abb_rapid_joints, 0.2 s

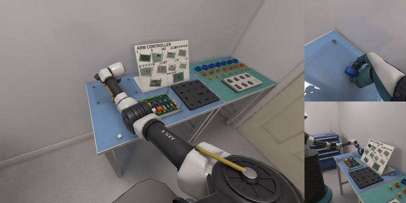R joints 68 0 36 -7 -58 11, 762 -244 22, 0 -1 -100, 99 -15 0, 19, tips 15 27 124, 24 61 125, 7 61 125, -10 40 65, -21 39 59. Torso joints 221. Base. Head -36 40. Camera 137 -53 574, 51 -45 -73, -58 -81 9
MoveAbsJ [67.6,-0.3,35.6,-7.2,-57.6,10.7], vmax, fine, tool0;
g_MoveTo 18.6;
Set_thumb [15.0,27.2,124.2];
Set_index [23.8,60.6,125.2];
Set_middle [6.6,61.0,125.3];
Set_ring [-9.5,40.4,65.5];
Set_little [-20.9,39.3,59.0];
Set_torso [220.7];
Set_base [0.0,0.0,0.0];
Set_head [-35.9,39.9];

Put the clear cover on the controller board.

MoveAbsJ [67.5,-0.3,35.7,-7.2,-57.7,10.8], vmax, fine, tool0;
g_MoveTo 1.0;
Set_thumb [20.0,65.2,107.2];
Set_index [19.8,39.6,117.2];
Set_middle [4.6,43.0,116.3];
Set_ring [-9.5,40.4,62.6];
Set_little [-20.9,39.3,56.2];
Set_base [0.1,0.1,0.0];
